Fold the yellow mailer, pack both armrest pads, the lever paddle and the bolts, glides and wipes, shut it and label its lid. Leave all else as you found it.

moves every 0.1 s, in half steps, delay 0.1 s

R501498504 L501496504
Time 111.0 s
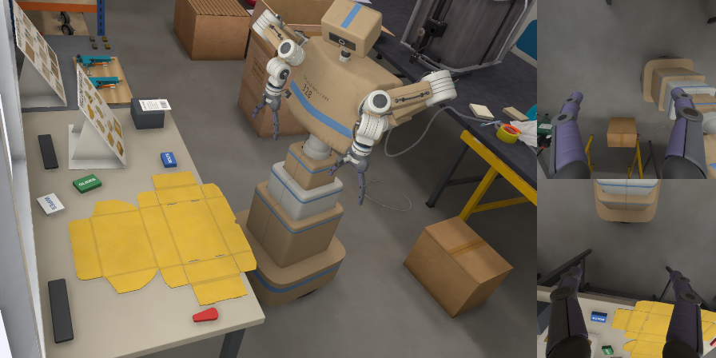C539 R548738621500600501557500418126t500426646i500574647e536664673 L614729539501600501443500582126t500575646i500426647e662642566

R501492504 L501490504
R501476504e506482498 L501476502e492474509
R502462503e506466498 L501462502e488452514
R501456504e506460498 L501454504e488448511
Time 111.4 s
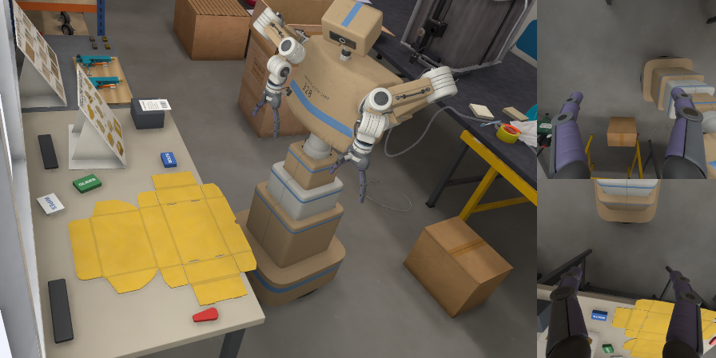C539 R548735621500600501557500418126t500426646i500574647e536662673 L614726538501600501443500582126t500575646i500426647e662639567

R501460504e505464496 L501460504e491456504
R500470503e503472498 L500470503e493468498
Le495486494
hold
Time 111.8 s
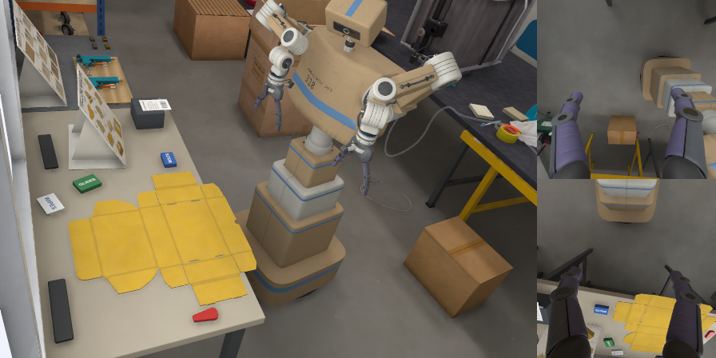C539 R548728621500600501557500418126t500426646i500574647e537654673 L614719539501600501443500582126t500575646i500426647e660629569

hold
hold
hold
hold
L503496500498498501500
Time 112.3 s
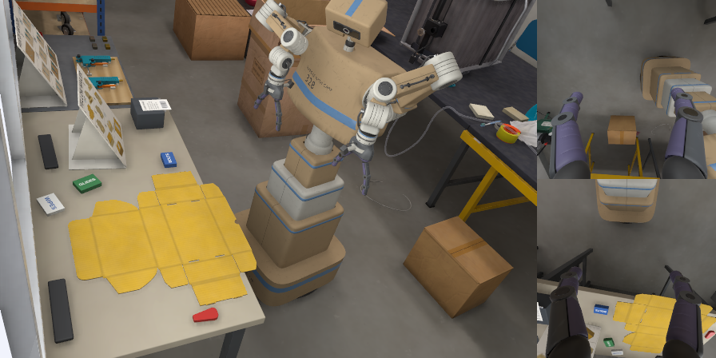C539 R548728621500600501557500418126t500426646i500574647e537653673 L614719539501600501443500582126t500575646i500426647e661629568

L509496498501494504500
L518498494500488507500
L524500489503482510500
L529504488504476515500
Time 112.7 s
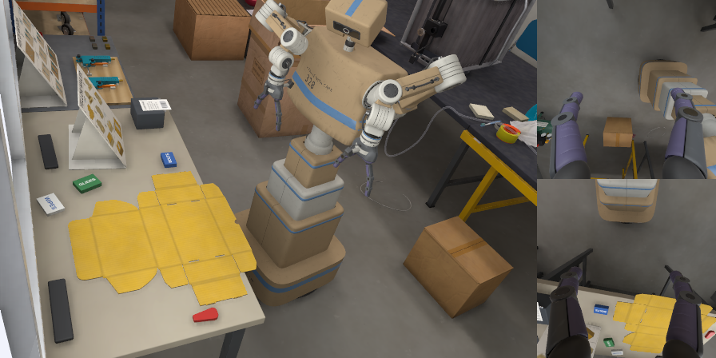C539 R548728621500600501557500418126t500426646i500574647e537653673 L616719537498600501439498579126t500575646i500426647e664630568

L532510489506472518500
L533518490510470520500
L529528496514468522500
L521538504517466522500
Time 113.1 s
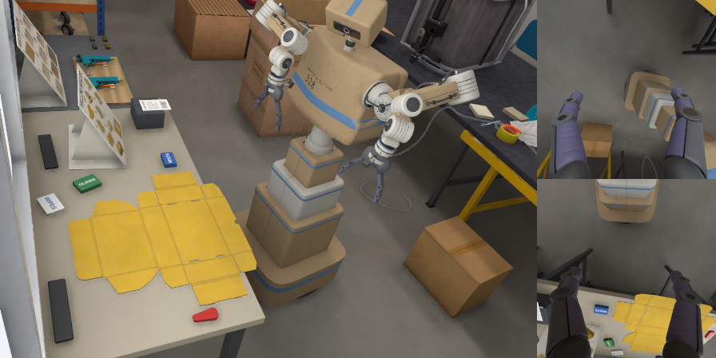C539 R548728621500600501557500418126t500426646i500574647e536653673 L622722534484599505425485565126t500575646i500426647e678637565

L508546517520468523500
L490556527524472525500e558592474
L468560541529478526500e544608465
L446560555532484523500e524618459
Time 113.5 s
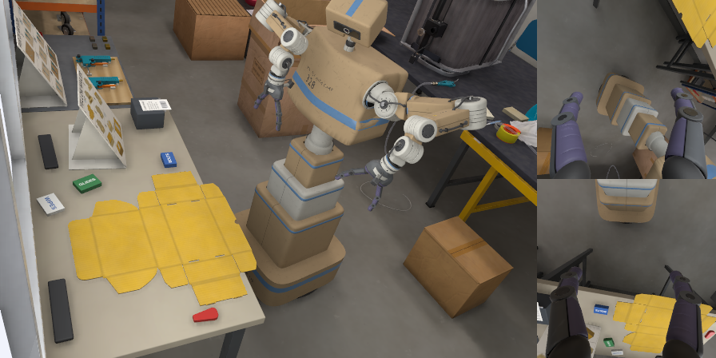C539 R548728621500600501557500418126t500426646i500574647e536653673 L622734538461591516418458538126t500575646i500426647e693654561

L424556569533490520500e499618456
L406546585532500519500e474614452
L396534601529508516500e449606448
L393520610524516512500e427592450
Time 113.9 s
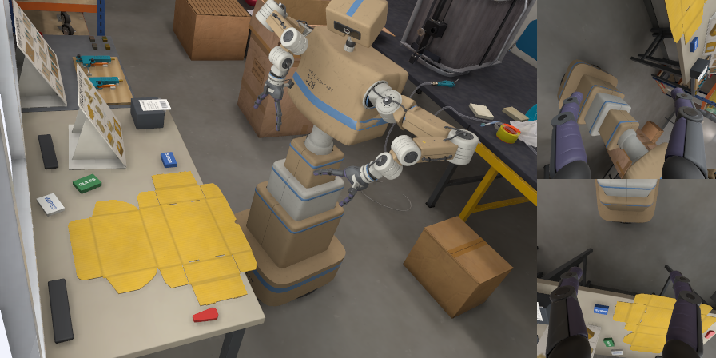C539 R548728621500600501557500418126t500426646i500574647e536653673 L604746555448578536424439522126t500575646i500426647e694680551

L398508617518522507500e404572452
L408496621510526503500e388542457
L421490622502530499500e379518466
L441490612492530496500e376492475
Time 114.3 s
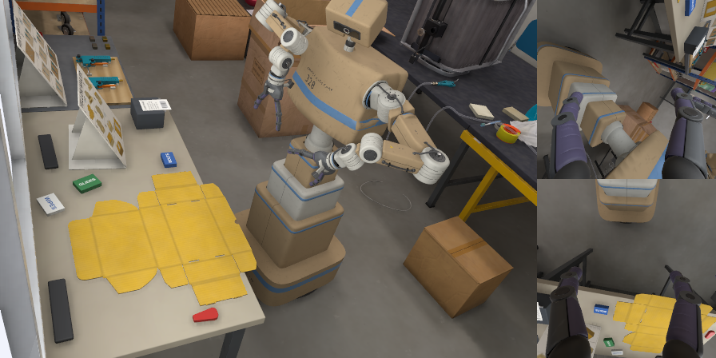C539 R548728621500600501557501418126t500426646i500574647e536653673 L585748578452571552430434526126t500575646i500426647e673695541

L457494600485530494500e376470485
L472498583477528492500e379450496
R502498503 L487502562470526493500e392440506
L496506541467522492500e406430518
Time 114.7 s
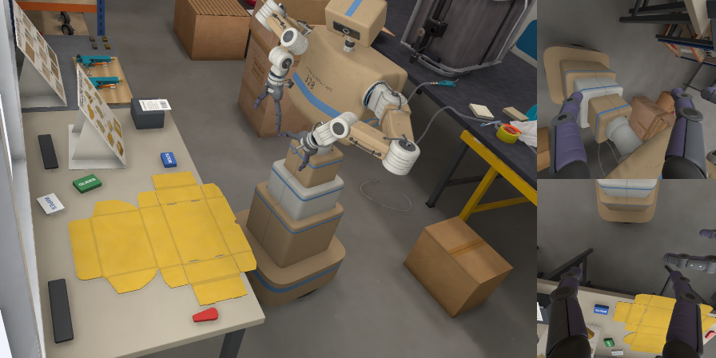C539 R548728621500600501557501418126t500426646i500574647e537653673 L575748601470580551436443551126t500575646i500426647e646689538

L500508520464518492500e414426529
L502508503462514493500e428428534
L504506492462510496500e442430536
L504502482466508498500e456436538
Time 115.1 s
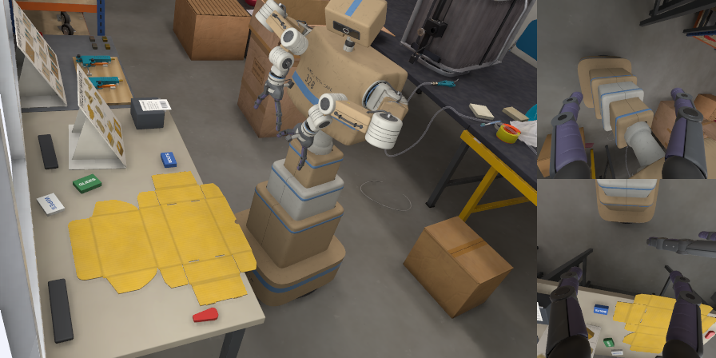C539 R548728621500600501557501418126t500426646i500574647e537653673 L575751603480593530441464572126t500575646i500426647e627673544

L503500478469506498500e463444538
L502498476472504499500e469452536
L500496480477502500500e479464528
L502496486484500499500e487476520
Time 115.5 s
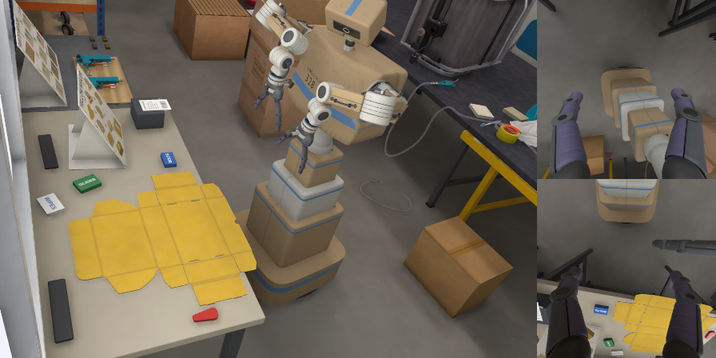C539 R548728621500600501557501418126t500426646i500574647e537653673 L575751597481598510444482581126t500575646i500426647e619661552

L501496492492500499500e493488510
hold
hold
hold
hold
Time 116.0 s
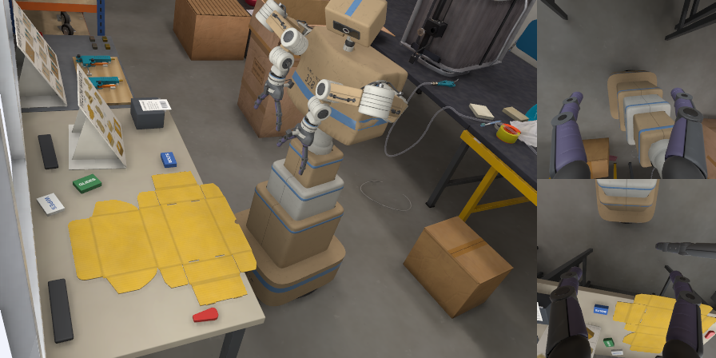C539 R548728621500600501557501418126t500426646i500574647e537653673 L575751595482598504444486582126t500575646i500426647e617657555

hold
L502496506498500501500
L502494506
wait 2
L501498504
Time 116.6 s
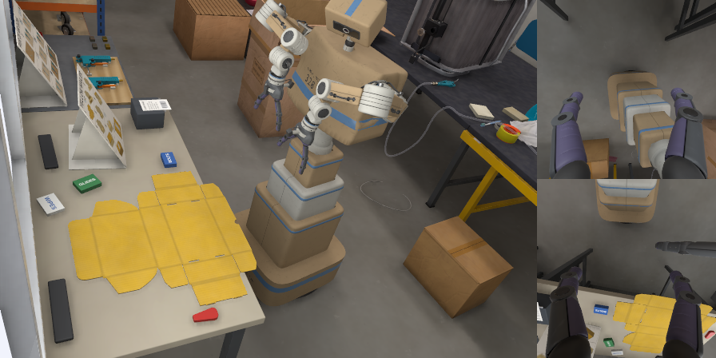C539 R548728621500600501557500418126t500426646i500574647e537653673 L575751596481598504444486582126t500575646i500426647e617657555

B502502499
B507508498
L500498500 B512514497
B517520495
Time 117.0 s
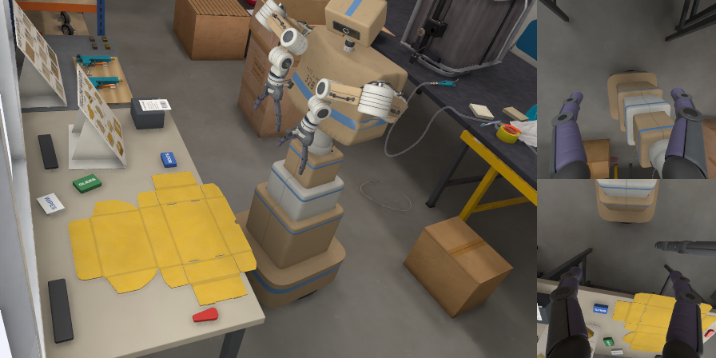C539 R548728620500600500557500418126t500426646i500574647e537653671 L575750595481598504444486582126t500575646i500426647e616657553

B522525493
B527531491
B531536490
B535540489
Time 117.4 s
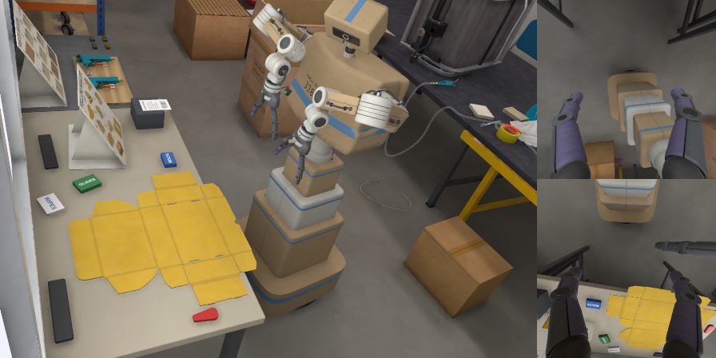C539 R544728604500600501555500416126t500426646i500574647e535653659 L571751578482598504446486583126t500575646i500426647e612657539

B540544488
B541546488
B543549487
B545551486
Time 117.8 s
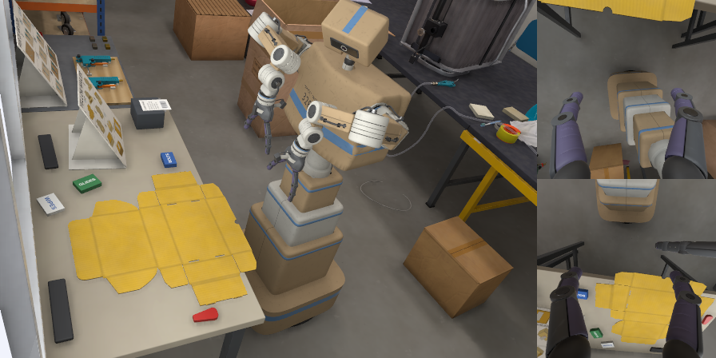C539 R538728581500600501552500414126t500426646i500574647e531653637 L564751554482598505449486585126t500575646i500426647e604657514

B546552486
B545551486
B544550486
B542547487
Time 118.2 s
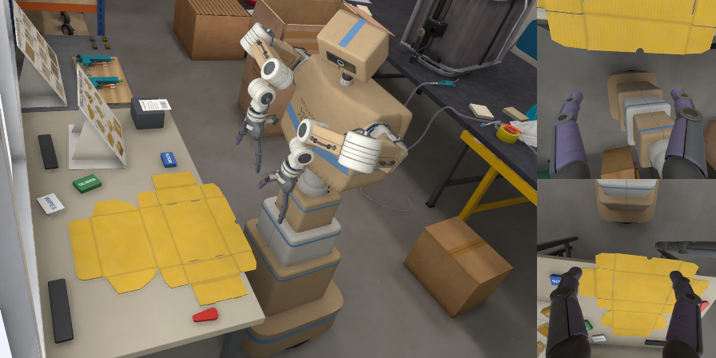C539 R531728554500600501548501412126t500426646i500574647e526653610 L555751526482598506453486587126t500575646i500426647e593657485

B541546487
B538543488
B535540490
B531535491
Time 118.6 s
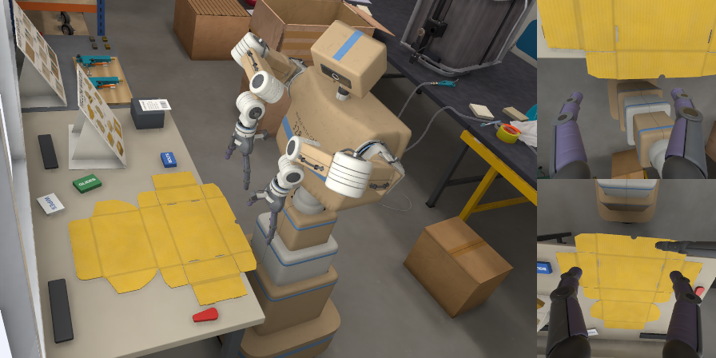C539 R523728532500600501545500410126t500426646i500574647e520653588 L546751503482598507456486589126t500575646i500426647e583657460

B525529492
B520523494
B515517495
B510511497
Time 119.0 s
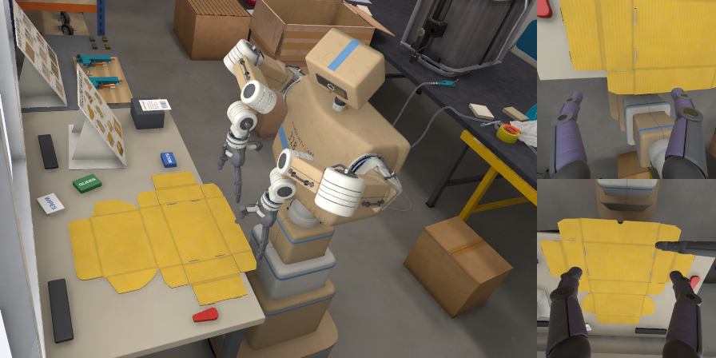C539 R518728518500600501543500410126t500426646i500574647e515653573 L541751489482598507458486590126t500575646i500426647e575656444

B505506499
hold
hold
hold
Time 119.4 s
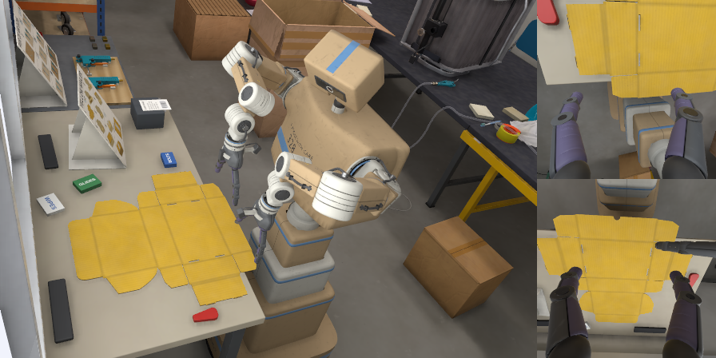C539 R517728516500600501542500409126t500426646i500574647e515653569 L540751486482598507459486590126t500575646i500426647e573656439

hold
hold
hold
hold
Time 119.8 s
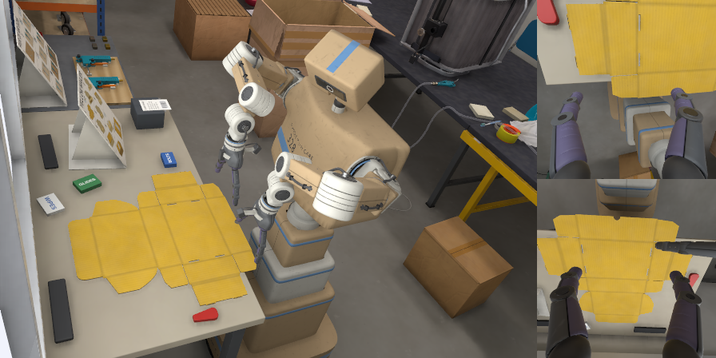C539 R517728516500600501542501409126t500426646i500574647e515653569 L540751486482598507459486590126t500575646i500426647e574657439

hold
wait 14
R469528506500500503500e491506504 L509508506t500497500i500504500
R438556507496500505500e482510509 L517520510t500488500i500512500
R428566507496500505500e482514509 L520528510t500488500i500512500
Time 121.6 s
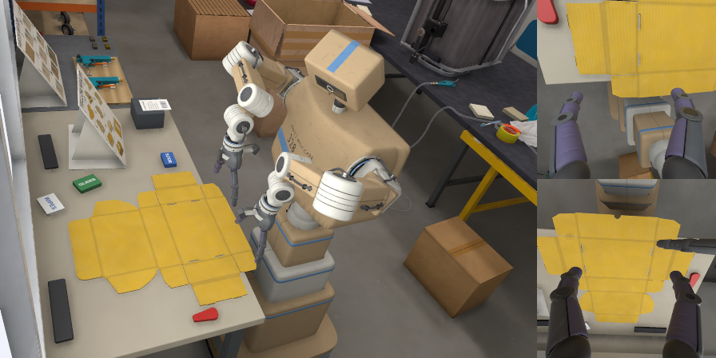C539 R514731516500600501542501409126t500426646i500574647e514654569 L541752486482598507459486590126t500574646i500427647e573657439

R429566508496502505500e480526503 L521530512t500490500i500511500
R429566506495502506500 L520534510t500493500i500511500
R429568506495500506500 L518538507t500494500i500511500
R439574508498500507500 L512540503t500495500i500511500
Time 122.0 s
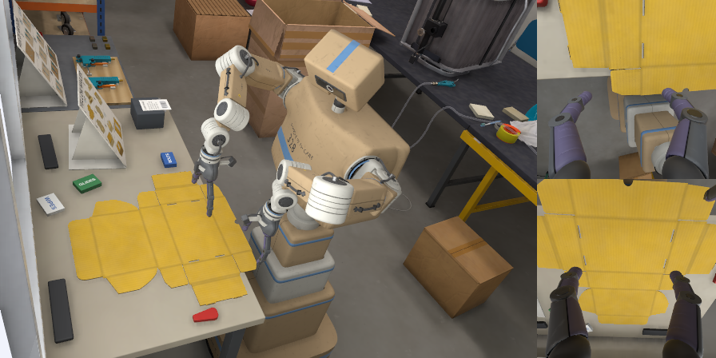C539 R498746517496600499541501409126t500426646i500574647e509659571 L545759488482598507459486590102t500560646i500442647e570662440

R450578510498500507500 L507544502t500494500i500511499
R472574506 L504546499t500493500i500511495
R491570504 L503544498t500492500i500512490
R500548503 L503532498t500492499i500513485
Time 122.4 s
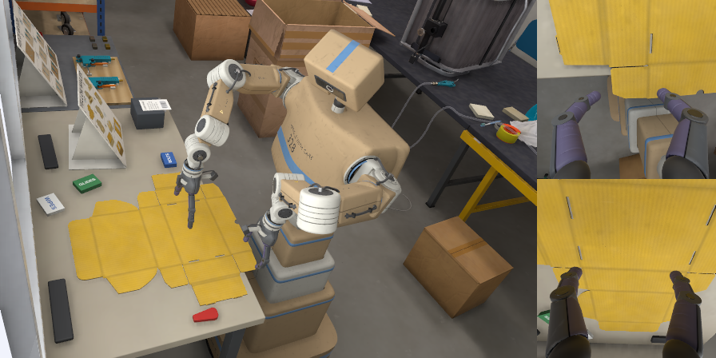C539 R488761518493600498542501409126t500426646i500574647e505671569 L546768488483598507459486590083t500554646i500454646e566671439

R501526502 L503518500t500492496i500511488
R503510500 Lt500492493i500510493
R501504502 L502500503t500492490i500503498
Lt500488487i500505499
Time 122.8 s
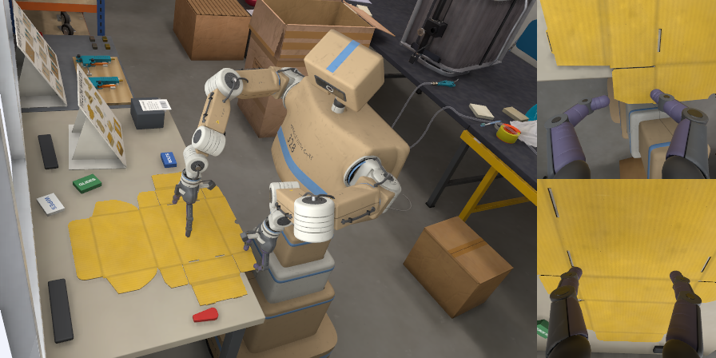C539 R487771518493600498542501409126t500426646i500574647e505676568 L546775487482598507459486590054t500542643i500471631e566676439

Lt500490491i500503500
R502496503 L500498503t500492495
Lt500495498
Lt500502503i500504499
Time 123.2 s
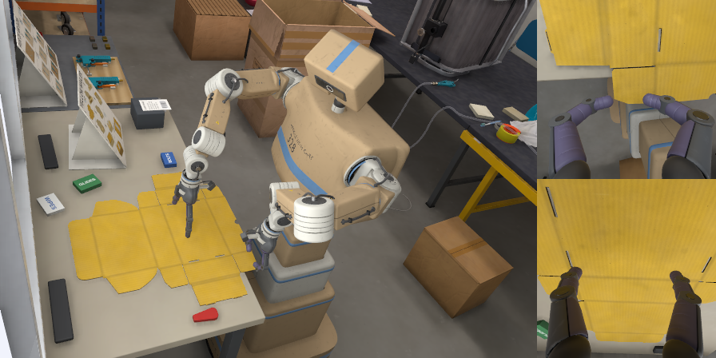C539 R487771518492600498542501409126t500426646i500574647e505677568 L546775487482598507459486590039t500530631i500475631e566676439

Lt500498501i500513494
R501502502 L501500502t500497499i500501500
R504524499498500501500 L504522499500502500500i500497501
R508546497e500548490 L506544498i500493503
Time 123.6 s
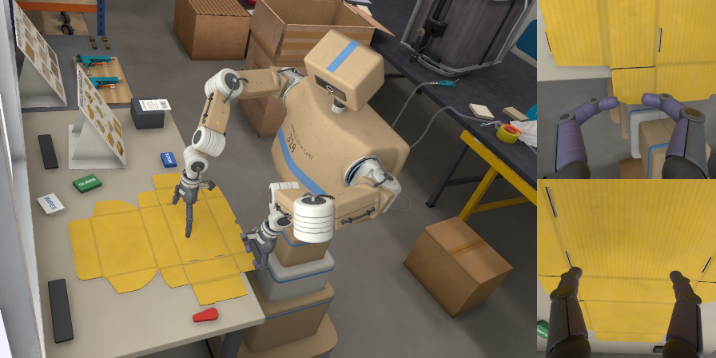C539 R487771518492600497542501409126t500426646i500574647e505677568 L546775487482598507459486590028t500527632i500483628e566676439

R506548498 L504540499
R502536503 L502520503500500500500
R504520505 L498506511
R502520506 L493500518
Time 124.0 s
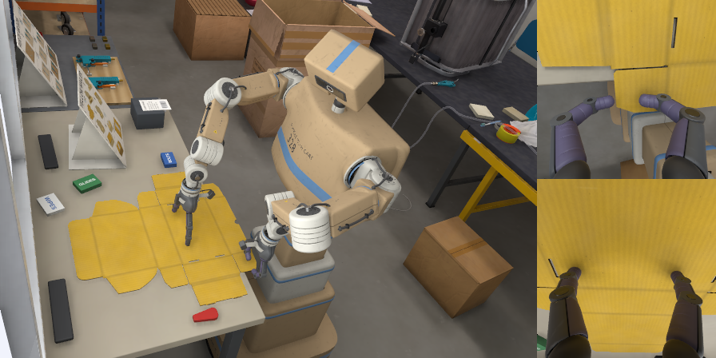C539 R488779517492600497541500409126t500424645i500575646e505684567 L547783487483598507459486590032t500525630i500476630e565684438

R502520506499500498500i500498501 L492498519e483494518
Rt500502501 L493496518
R502520506 L494486515
L496478511i500507499
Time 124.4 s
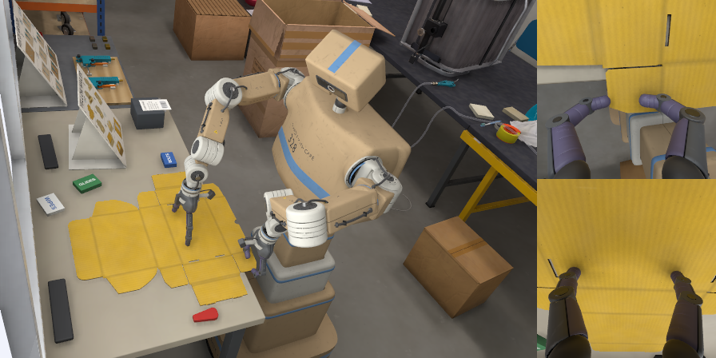C539 R488779517492600496541500409126t500424645i500575646e505684567 L546783489483598507459487590038t500525630i500470631e562683441

Rt500503501i500498501 L496472508i500509498
L494470509i500511497
Rt500504502 L494468515i500513497
L490464520i500514496
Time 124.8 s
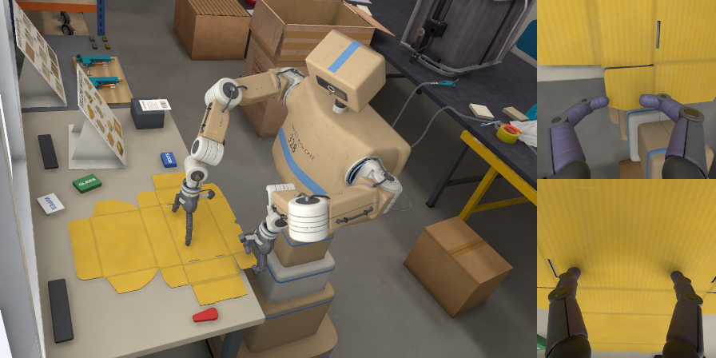C539 R488779517492600496541500409126t500424645i500575646e505684567 L546778490483598507459486590040t500525630i500468632e562679442

L488460527i500515496
Ri500497502 L485462536i500516495
Rt500505502 L484472545497500500500i500516496
L481484552493500498500
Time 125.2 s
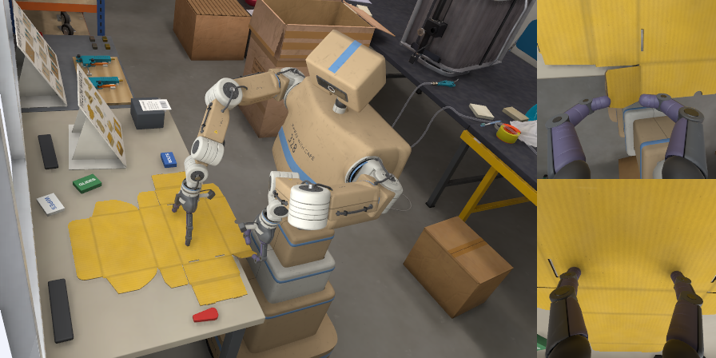C539 R488779517492600496541500409126t500424646i500575646e505684567 L544770494483598506459487590037t500525630i500472630e561672446

Ri500496502 L480502553492500496500i500511500
Rt500505502 L485510544491500494500t500496500i500500502
L496508521492500496500t500490500i500494503
Ri500495502 L503506498493500498500t500489500i500492503
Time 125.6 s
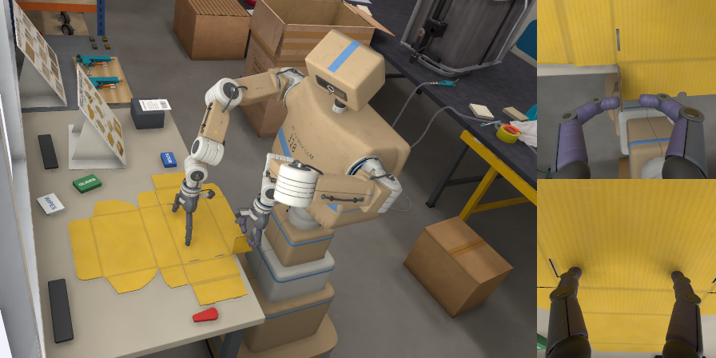C539 R488779517492600497541501409126t500425646i500576646e505684567 L540770504486599500459494591023t500524630i500485628e553671460

Rt500505502i500494502 L508506484493500498500t500501499i500503500
L508506484493500498500t500500497i500514495
Ri500494502 Lt500494494i500524488
L502500499t500487491i500525484
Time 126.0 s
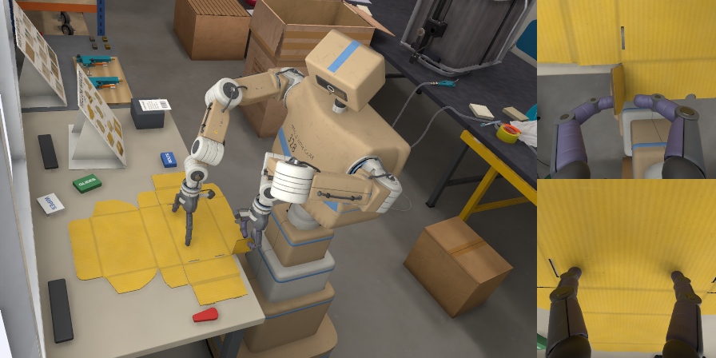C539 R488779517492600497541500409126t500425646i500576646e505684567 L541772502488599496459499591021t500518630i500480630e552672462

Rt500506502i500493502 L501498502t500491495i500515491
Lt500489496i500514494
Ri500493503 Li500515493
Lt500487494i500517491
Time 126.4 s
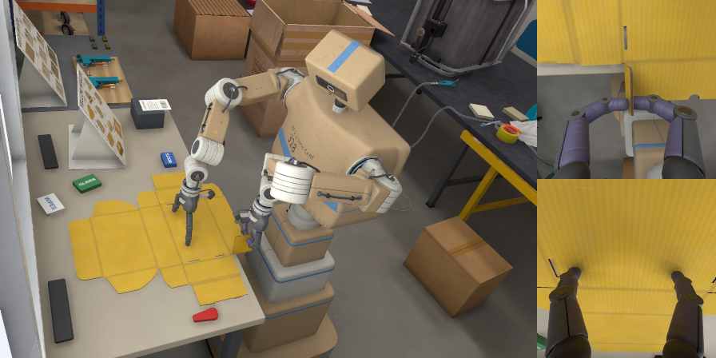C539 R488779517492600497541500409126t500424645i500575646e505684567 L542772501488599495459500591000t500512626i500496623e552672462

Rt500507503i500492503 Lt500486493i500519489
Ri500492503 Lt500486492i500520488
Ri500491503
L497500500t500486491i500521487
Rt500508503i500491504 L484492495
